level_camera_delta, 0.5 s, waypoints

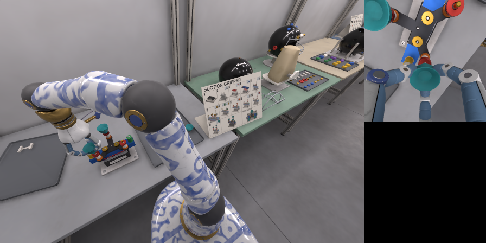R -367 467 291, 0 100 0, 43 0 -90, 29, tips 0 -23 145, 19 11 145, -19 11 146. Base. Head -30 47. Camera 657, 0 73 68, 100 0 0

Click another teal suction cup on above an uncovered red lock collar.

R500509500500500500485t500505498i492496497m508496496 B500500500
